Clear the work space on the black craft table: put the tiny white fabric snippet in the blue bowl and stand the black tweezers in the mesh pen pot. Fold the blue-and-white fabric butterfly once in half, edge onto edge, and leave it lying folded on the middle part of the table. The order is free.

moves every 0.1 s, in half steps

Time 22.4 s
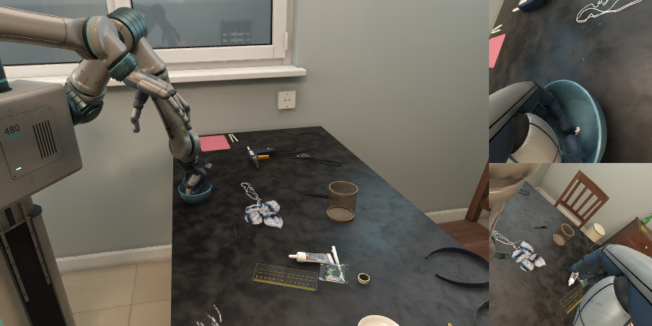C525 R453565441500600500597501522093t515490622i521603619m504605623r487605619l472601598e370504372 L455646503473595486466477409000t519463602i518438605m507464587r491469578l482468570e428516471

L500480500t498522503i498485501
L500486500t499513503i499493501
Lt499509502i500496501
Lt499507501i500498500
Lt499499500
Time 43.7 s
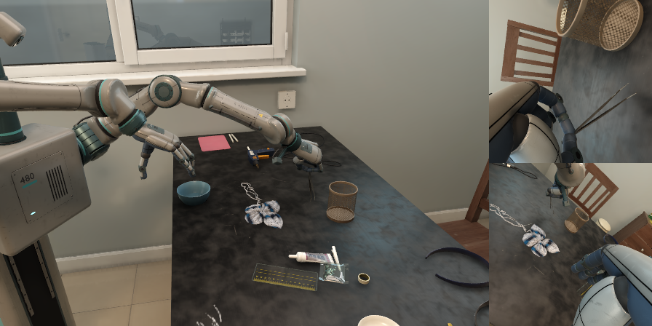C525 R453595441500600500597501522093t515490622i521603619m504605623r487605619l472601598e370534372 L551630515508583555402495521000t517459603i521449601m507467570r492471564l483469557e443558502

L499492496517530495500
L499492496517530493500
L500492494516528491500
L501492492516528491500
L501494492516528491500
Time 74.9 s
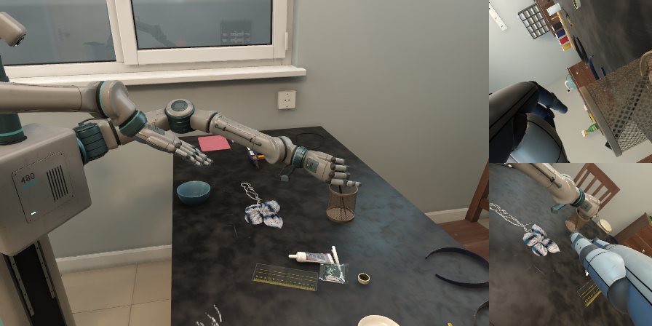C525 R453596440500600499597501525027t556604574i527640592m504650597r483641593l461620581e370535371 L574616476595523520479502598055t515504623i515403620m506464587r491468578l481468570e447585523

R515518459500484500500 L480484497491486507500t500490499e491442495
R523530440500478500500 L469486497487478512500t500490500i500508502e484414479
R531540424500470500500 L460478500485472514500t500489500i500511502e477394462
R533546414500466500500 L455482501483470517500t500490500i500511501
R535546415501466498500 L453488500481468517500t500493500i499512501
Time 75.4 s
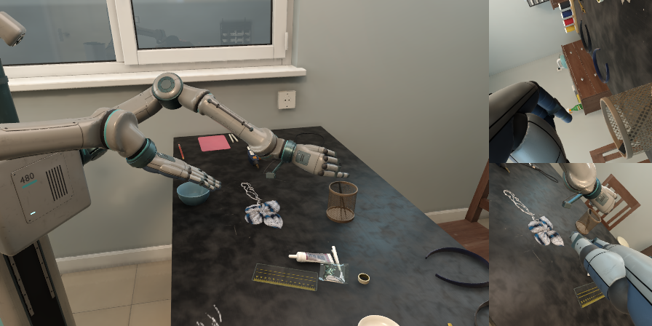C525 R461605421500600500587501548027t556604574i527640592m504650597r483641593l461620581e374548354 L564612476586537536458511590032t515488622i515418623m506464587r491468578l481468570e442563517

R540550425501466498500 L456498497481468517500t500495500i499505500
R542558434500466500500 L459506496481468517500t500496500i500504500
R545564444500468500500 L459510490481470517500t500495500i500499500
R550570450498468499500 L455512488481470517500t500500499
R553574459498466499500e546576497 L455514488481470517500t500499500i500500499e477466445
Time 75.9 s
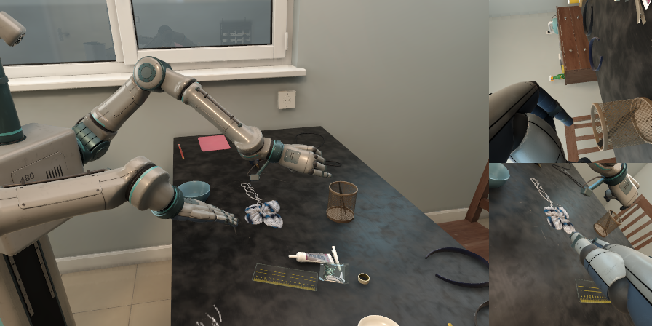C525 R473623405500600500568500573027t556604574i527640592m504650597r483641593l461620581e382568345 L551614476566556550432518571025t515483622i515421623m506464587r491468578l481468570e435547501

R552574468501468498500 L455516490481470519500t500499500i500499500e479474452
R543562475501474498500 L455518488481470519500i500501500
R529544483498482499500 L455518490481470517500t500499500i500503500
R515520493498492499500 L456514493482470515500t501495499i501509500m500501498r500501497l501500498
L455514495481470517500t500499500i500501500m500499500r500501500l501500500
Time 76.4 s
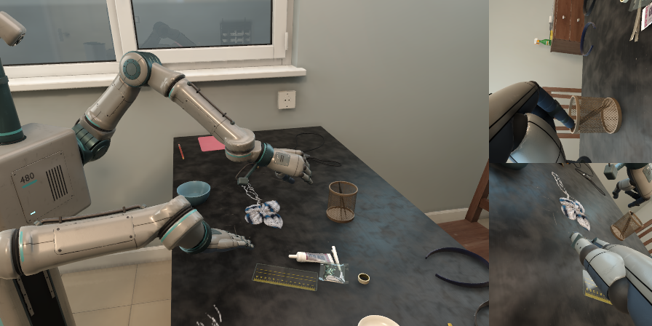C525 R482635400500600500554500584027t556604574i527640592m504650597r483641593l461620581e391582348 L538619474542574553412517545019t515480622i516427623m506464586r491469577l482468569e430541491

R499500502501500498500 L456514493481470517500i500499500m500500501
R500500500 L456516493481470517500r500500501
R500500500500500500500 L456516493481472517500l500499501
L457516495481472517500
L459516496481470517500
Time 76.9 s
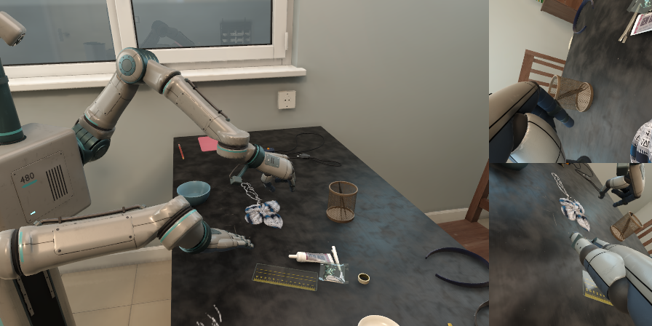C525 R481635400500600500554500584027t556604574i527640592m504650597r483641593l461620581e391582348 L525623472515587546402509517022t515481622i515424623m506464587r491469578l482468570e428540492

L463518497482470515500
L465520496485474514500
L467526497488480510500
L467540497494490506500
L467550497
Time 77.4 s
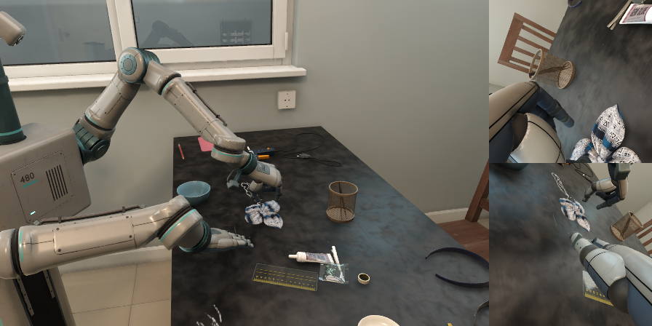C525 R481635401500600500554500584027t556604574i527640592m504650597r483641593l461620581e391582348 L515632471500593538400500498022t515481622i515424623m506464587r491469579l482468570e429540493

L473552497
L478548496
L488528498
hold
hold
hold
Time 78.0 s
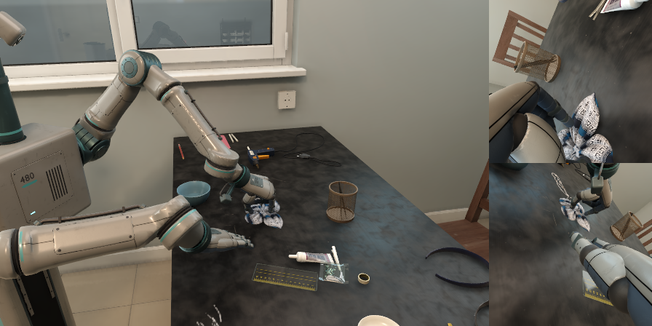C525 R481635401500600500554500584027t556604574i527640592m504650597r483641593l461620581e391582348 L511640470500593538400500499022t515481622i515424623m506464587r491469579l482468570e430541491

L504510501
L506522500
L504524499
L503518499
L500516500
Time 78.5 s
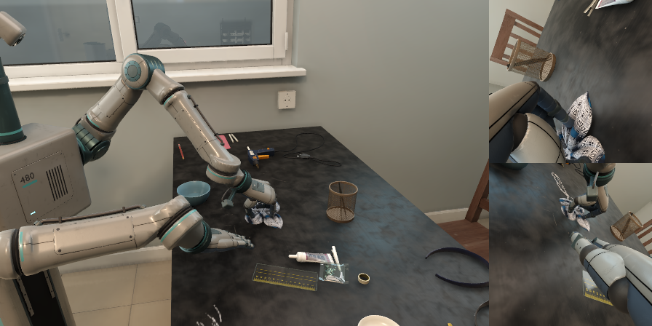C525 R482635400500600500554500584027t556604574i527640592m504650597r483641593l461620581e391582348 L512644470500593538400500499022t515481622i515424623m506464587r491469579l482468570e432543489

L500514500
L500508500
hold
hold
Lt501495500i500507500
hold
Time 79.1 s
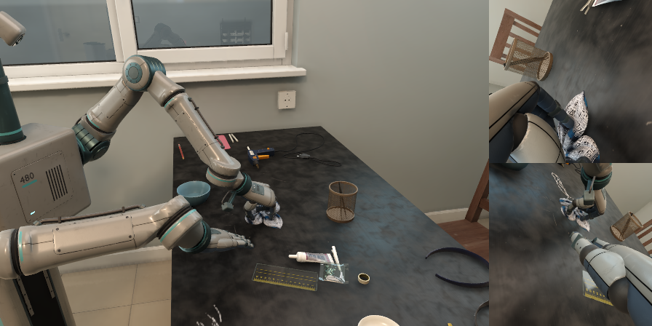C525 R481635400500600500554500584027t556604574i527640592m504650597r483641593l461620581e391582348 L512646470500593538400500499019t514480622i515427623m506464587r491469579l482468570e433544489

L500502500i500508500
Lt501495500i500508499
Lt501495500i500507499
Lt501495500
Lt501494500i500501500
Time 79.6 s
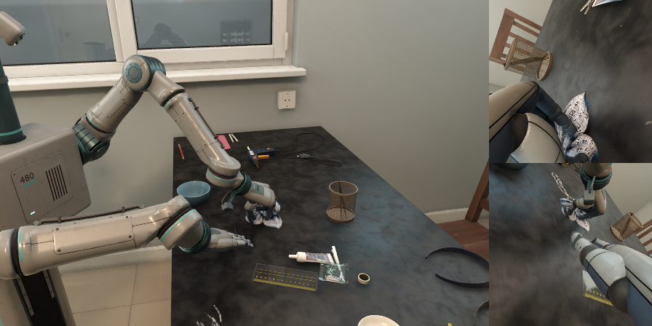C525 R481635400500600500554500584027t556604574i527640592m504650597r483641593l461620581e391582348 L512646470500593538400500499010t514476622i516437622m506464587r491469579l482468570e433544489

Lt501494500
Lt501493499
Lt502493499i501504499
Lt502493499
Lt501495500
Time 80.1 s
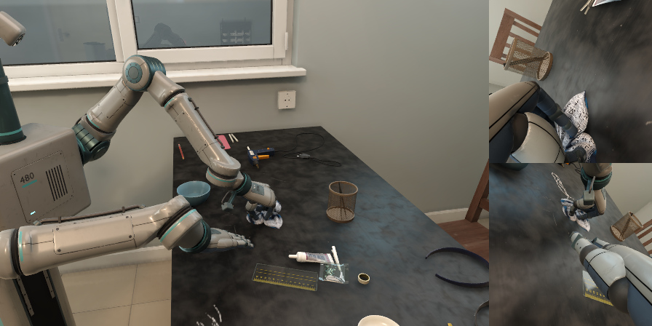C525 R481635401500600500554500584027t556604574i527640592m504650597r483641593l461620581e391582348 L512646470500593538400500499002t514469622i516440622m506464587r491469579l482468570e433544489

Lt501495500i499497501
Lt501496500i499495501
Lt501495500i499497501
Lt501495500i500502500
Lt501494500i500504500
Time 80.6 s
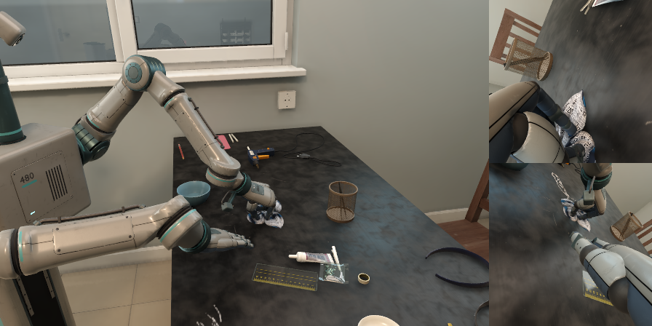C525 R481635400500600500554500584027t556604574i527640592m504650597r483641593l461620581e391582348 L512646470500593538400500499000t514464622i516437622m506464587r491469579l482468570e433544489

Lt502494499i501505499
Lt502494499i501505499
Lt502494499
Li500501500
Lt501494500i500501500m500500499
Lt501494499i500502499
L502504501t501493499i500504499
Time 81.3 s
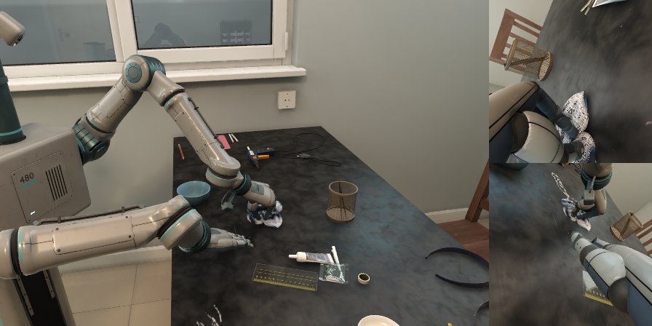C525 R481635400500600500554500584027t556604574i527640592m504650597r483641593l461620581e391582348 L512646470500593538400500499000t514461623i516442621m506463587r491469579l482468570e433544489

Lt501492499
Li499494501
Lt501491499i500501500
hold
Lt501492498i499496501
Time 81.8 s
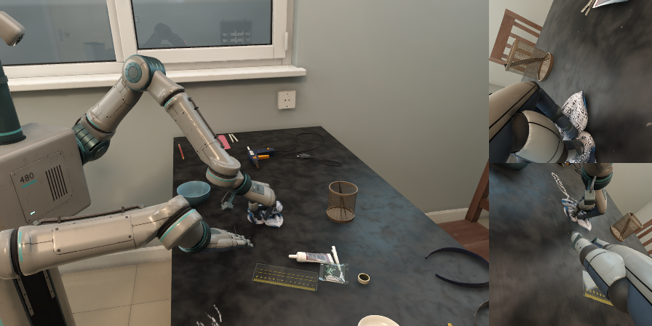C525 R481635400500600500554500584027t556604574i527640592m504650597r483641593l461620581e391582348 L512645470500593538400500499000t514460625i517443621m506461588r491469579l482468570e433544489

Li500503499
Li501504499
Li500503499
Li500501500
Li500501500
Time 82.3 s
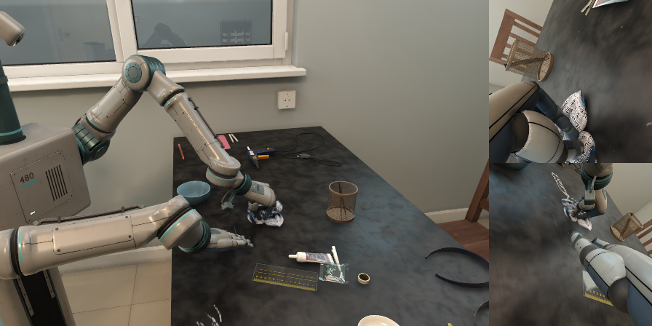C525 R481635400500600500554500584027t556604574i527640592m504650597r483641593l461620581e391582348 L512645470500593538400500499000t514460624i517445621m506461588r491469579l482468570e433544489

Li500501500
Li500503499
Li500504499
Lt501494498
hold
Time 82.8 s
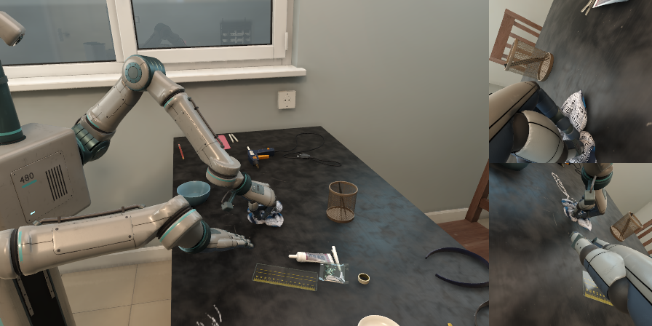C525 R481635400500600500554500584027t556604574i527640592m504650597r483641593l461620581e391582348 L512645470500593538400500499000t514460624i517448620m506461588r491469579l482468570e433544489

Li500503499
Lt503482492i502511496m500502498r500500498l501500499
Lt505470485i504521490m500502496r500501496l501501496
Lt506461477i506528483l502501496
Li506527483m501502496r500501496l502501496
Lm501502496r500501496l502500496
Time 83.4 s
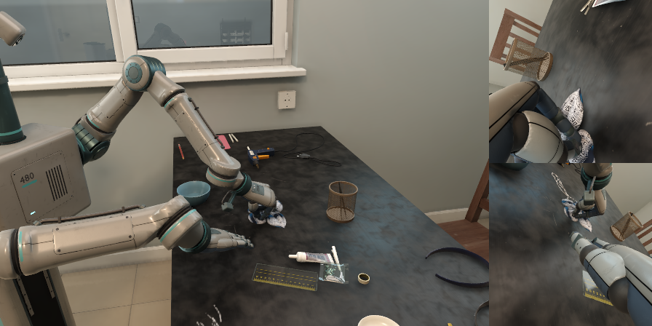C525 R481635400500600500554500584027t556604574i527640592m504650597r483641593l461620581e391582348 L512646470500593538400500499000t512458623i518454618m506461585r492470575l483469566e433544489

L500502500t508463479m501502496r500501496l501501496
Li505525485m500502496r500501496l501501496
L501502498m500502496r500501496l500501496
Lm500502496r500501496
L501502498t509463479m500502496r500501496l500500497
L499502496m500502496r500501496
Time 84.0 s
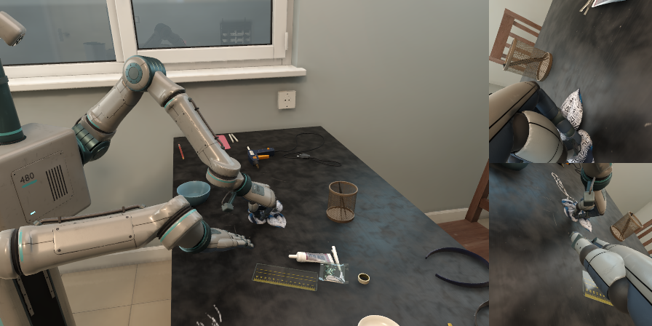C525 R481635401500600500554500584027t556604574i527640592m504650597r483641593l461620581e391582348 L512646470500593538400500499000t511457623i519454618m506461582r492471569l483470559e433544489

Lm500501496r500500496
Li505525484l500499499
L501500498r500500497
Lr500500497
L501500496l501500500
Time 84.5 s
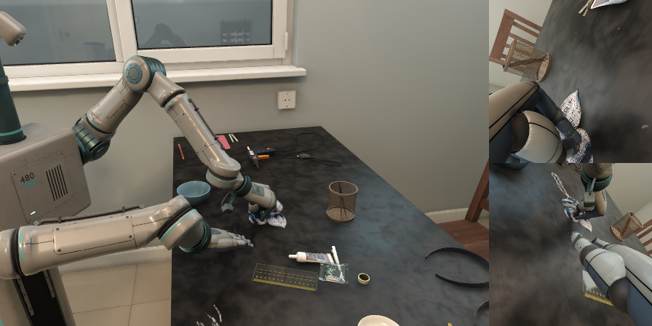C525 R481635400500600500554500584027t556604574i527640592m504650597r483641593l461620581e391582348 L512646469500593538400500499000t510456622i519453618m506460580r492472565l483469557e433544488

Lr500499498
hold
Lt510470482i503515489
Lt510471483
Li503514490
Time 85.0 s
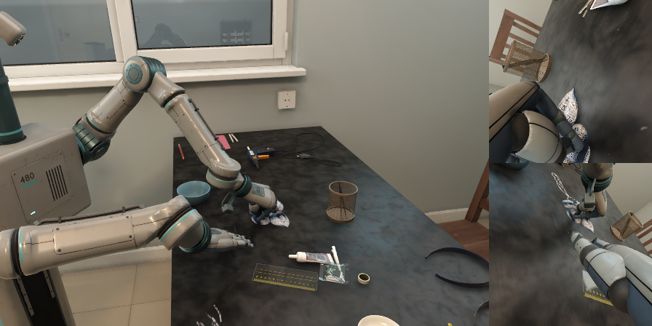C525 R481635400500600500554500584027t556604574i527640592m504650597r483641593l461620581e391582348 L512646469500593538400500499000t509449619i520464613m505460580r492471564l483469556e433545488

Li503513491
Lt510473484
hold
hold
Lt510473485
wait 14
L500492500
L500486500t508481490i501506496m501503499r499500501l500500502
L499480502494498500500t506504500i497485506m501503502r500501505l500500505e490488511
L499478502487500500500t505527503i496469509m501503506r499498508l500500509
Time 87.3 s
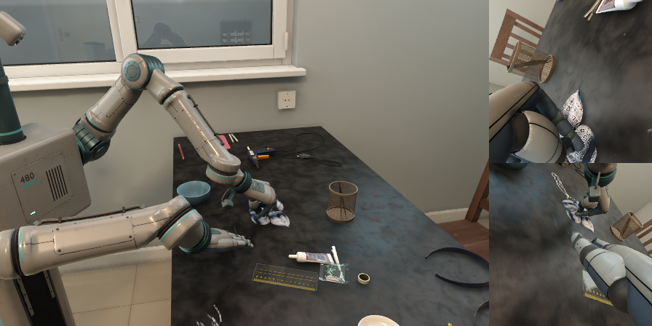C525 R481635400500600500554500584027t556604574i527640592m504650597r483641593l461620581e391582348 L512643469500594535400500498000t509450618i520463613m506460579r492472567l483469559e432543489

L502482505485500501500t504533504i495463510m501503505r500499507l499499513
L504488508483500500500i495462509m500502504
L506494508483500500500t504516501m500501503r500499503
L504496508487500500500m500501501r499499503
L502500505492500499500r499499503
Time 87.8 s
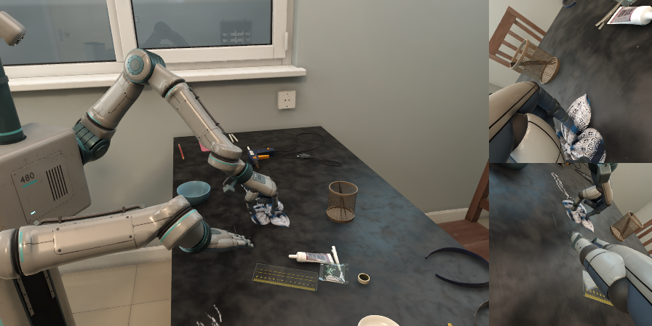C525 R481635401500600500554500584027t556604574i527640592m504650597r483641593l461620581e391582348 L513641470500598521400500498023t515481622i515424623m506463586r492469576l481468570e430542499

Lm500501501l501499501
hold
Lm500500501r500500501
L502500501
L509504503497494503500
L518508504492488504500
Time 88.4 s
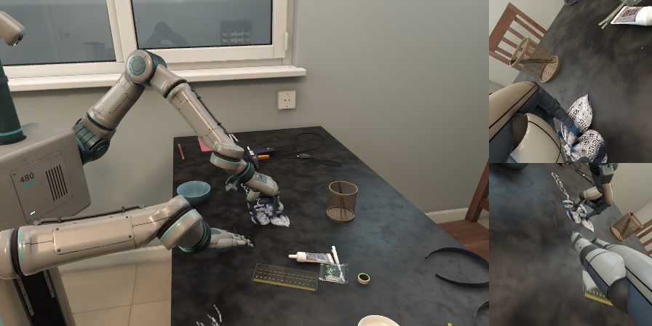C525 R481635400500600500554500584027t556604574i527640592m504650597r483641593l461620581e391582348 L514641470498598519400499495023t515482622i515424623m506464587r491469578l481468571e431543500

L520512505490488505500
L515512505492490504500
L509512503495492502500
L504514499
L503518499
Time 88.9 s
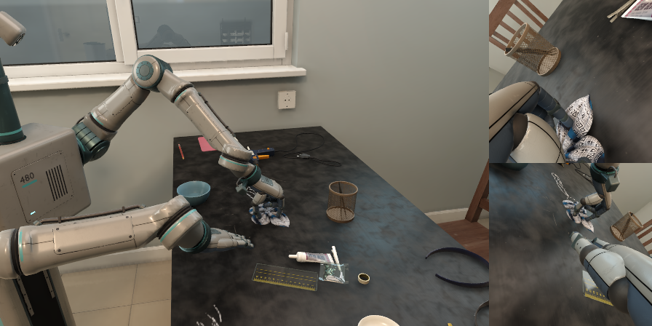C525 R481635400500600500554500584027t556604574i527640592m504650597r483641593l461620581e391582348 L517645471495599513401496488023t515482622i515424623m506464587r491469578l482468571e435547501

L500516500
L500510500
Li500499500
hold
hold
Lt500495500i500504500
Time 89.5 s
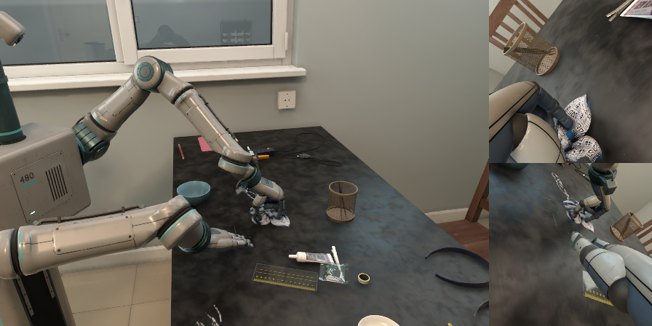C525 R481635400500600500554500584027t556604574i527640592m504650597r483641593l461620581e391582348 L517646471496599513401497488023t515482622i515424623m506464587r491469578l482468571e436547501

hold
L498508499
Lt500496500
hold
Lt500497500i501499500
Lt500496500
hold
Lt500496500
Lt500496500
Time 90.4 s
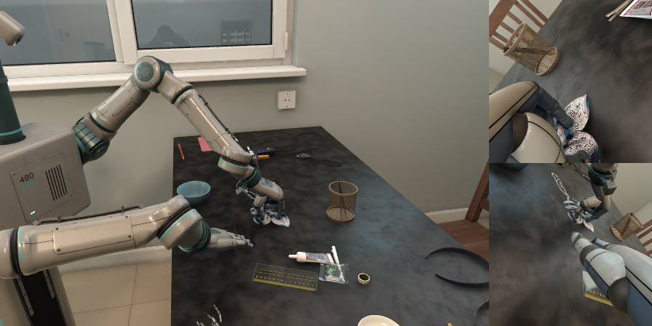C525 R481635400500600500554500584027t556604574i527640592m504650597r483641593l461620581e391582348 L517646471495599513401497488015t515474622i514424623m506463587r491469578l482468571e436547500

Lt500496500
Lt500495500
hold
Lt501495499
Lt501494499
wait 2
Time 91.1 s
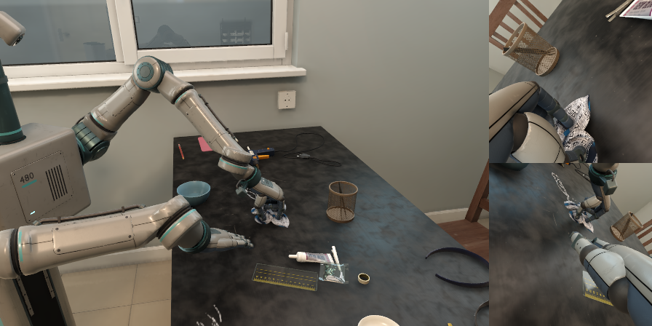C525 R481635400500600500554500584027t556604574i527640592m504650597r483641593l461620581e391582348 L517646470495599513401497488009t515468622i515424623m506463587r491469578l482468571e436547501

L499508502t500497500
hold
Lt500497500
Lt501496498i501506500r500500499
Lt502485494i502518498m500502496r500501496l501501497
Lt503475488i503529494l502501496
Lt503477488i504529492m500502496r500501496
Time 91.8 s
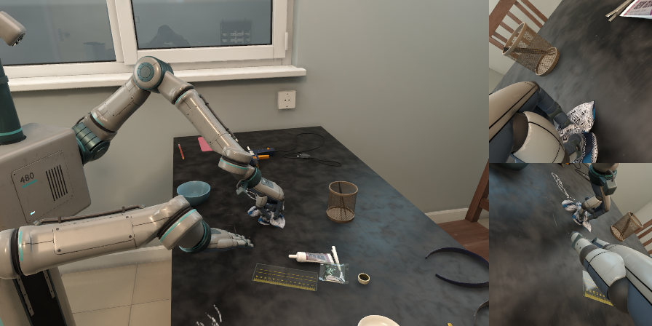C525 R481635400500600500554500584027t556604574i527640592m504650597r483641593l461620581e391582348 L517646471495599513401497488000t517454617i516440621m506464584r491470575l482469568e436547501

Lt502483492m500502496r500501496l502500496
Lm500502496r500501496l502500496
L498506499i503517494m500502496r500501496
L499506497m500502496r500501496l501501496
Lt501484492i503518494m500501496r500501496l500501496
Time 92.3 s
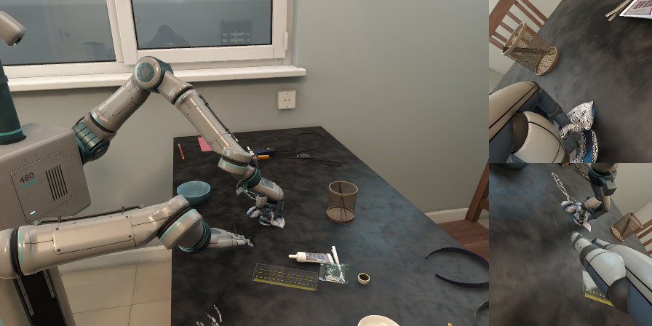C525 R481635401500600500554500584027t556604574i527640592m504650597r483641593l461620581e391582348 L517646470495599513401497488000t517453617i516440621m506465582r492471571l483469562e436547500

L499506497m501501496r500501496
Lt501483492i503519493m501501496r500501496l501500497
L499506497i503520492m501501496r500500496
Lt502482491m500501496l501499498
L501506498m500501496r500500497l500499499
L501506498m500501496r500500497
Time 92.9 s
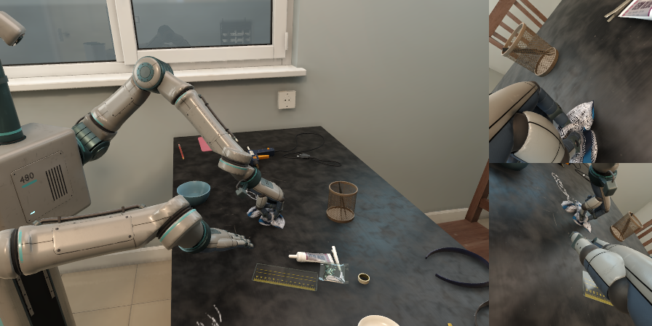C525 R481635401500600500554500584027t556604574i527640592m504650597r483641593l461620581e391582348 L517646470495599513401497488000t517452617i516439621m507465578r492472566l483469557e436547500

Lm500501496
L499506497m500501496r500499498
Lm500501496
hold
L501506498m500501497
Lm500501498
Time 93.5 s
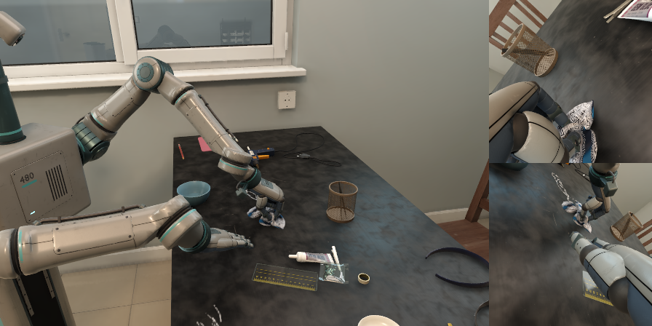C525 R481635401500600500554500584027t556604574i527640592m504650597r483641593l461620581e391582348 L517646469495599513401497488000t517452617i516438621m507466572r492471564l483469556e436548500

Lm500501498
Lm500501498
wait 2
L499496502489502496500
L499488504478502490500
L498486506473500492500i504522492
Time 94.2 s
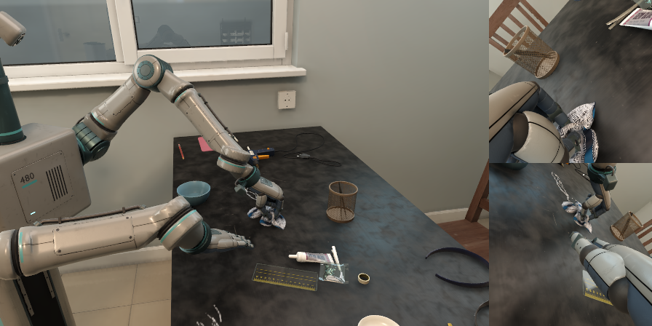C525 R482635400500600500554500584027t556604574i527640592m504650597r483641593l461620581e391582348 L517645469499600505401500489000t517452617i516438621m507467570r492471564l483469556e434546504

L498488506472500496500t501487493i503518494
L500490506473500497500t500494498i501509498r500500498e490502547
L502492507473500497500t499498500i500506499
L501492504473500497500
R500500500 L500490506473500497500t500496499
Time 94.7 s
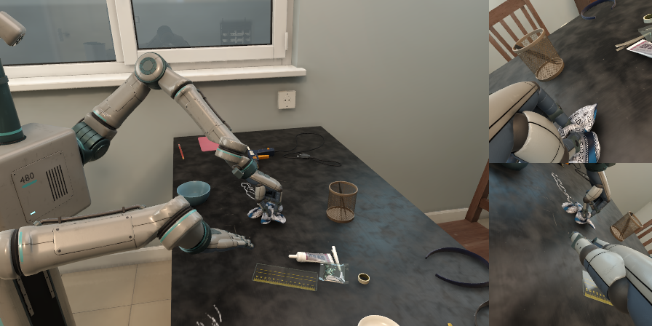C525 R481635400500600500554500584027t556604574i527640592m504650597r483641593l461620581e391582348 L517642470503598479401500489000t517453619i516438622m507467570r492471564l483469556e432548518

L500492506473500499500i501507498
L500494506471500498500
L500494506473500497500
L501494504475500498500
L499496502484500498500t500495498r499500499
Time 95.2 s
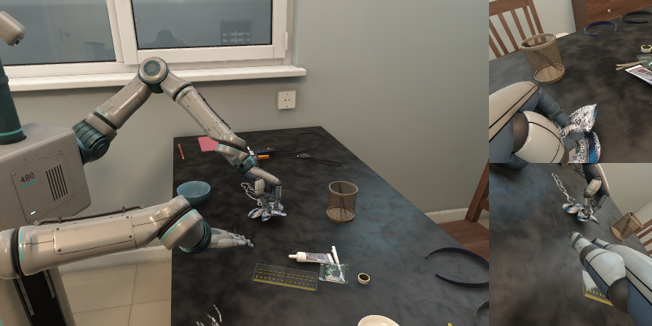C525 R481635400500600500554500584027t556604574i527640592m504650597r483641593l461620581e391582348 L517640470505589456401500490000t517453619i516438622m507467570r492471564l483469556e429554531

hold
hold
hold
R514504520503500499500 L500500500494500500500
R531508539503502497500 L500498500490500499500
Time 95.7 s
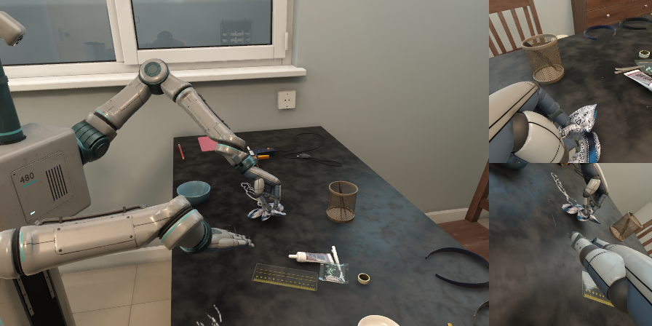C525 R483635402500600501554499584027t556604574i527640592m504650597r483641593l461620581e392582349 L517640470505587452401500490000t517453619i516438622m507467570r492471564l483469556e429555533

R538510549503502497500 L502498501485500499500
R539510552506502496500 L501498498482500498500
R539510552506502496500 L501498496480500497500
R539510552506502496500 L499498496477498498500
R539510552506502496500e528522540 L501498498477498498500
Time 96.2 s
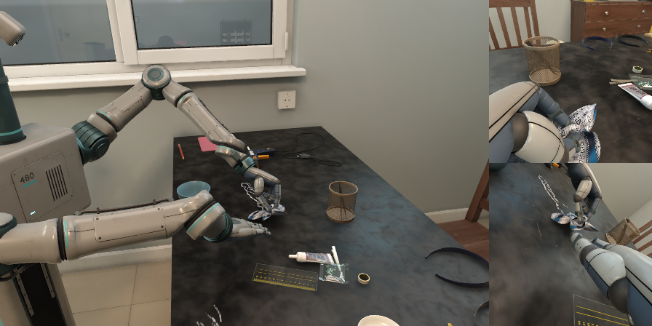C525 R493638416503600506555493583027t556604574i527640592m504650597r483641593l461620581e402585360 L517639468507578437401500489000t517453619i516438622m507467570r492471564l483469556e427562541

R539512552506504496500 L501498498475500498500
R539512550504504495500 L501498496478500496500
R539510550504502495500 L499500496478500496500
R536510549506502496500 L499500497477500498500
R528508540 L499502497481500500500
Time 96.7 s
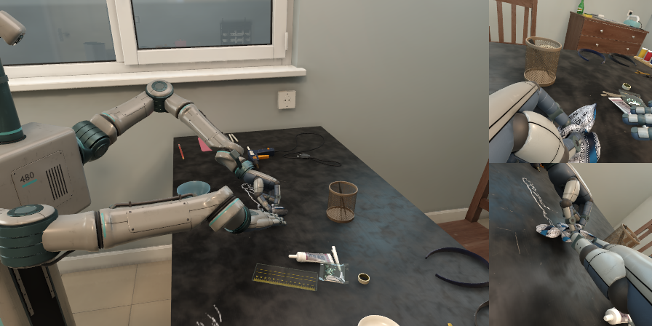C525 R504641431507599511557488581027t556604574i527640592m504650597r483641593l461620581e409590374 L517638467508562422401500489000t517453619i516438622m507467570r492471564l483469556e425575549

R516504521501502496500 L499500496484500498500
L499500497486500497500
R500500500 L500500500492500499500
R500500500 L500500500
hold
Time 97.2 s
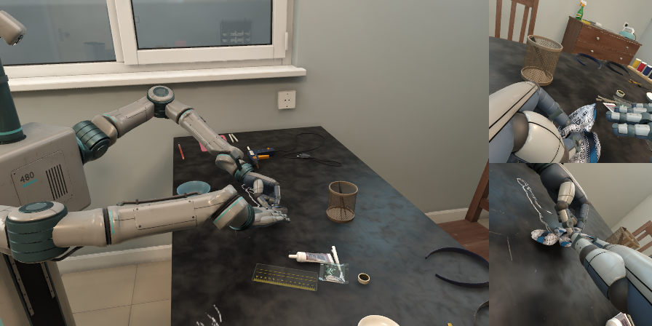C525 R506642434508599511558486581027t556604574i527640592m504650597r483641593l461620581e410591377 L517638466509554417401500489000t517453619i516438622m507467570r492471564l483469556e425580551

hold
hold
R513504500494498492500
R525510502489496483500
R535516504485494478500
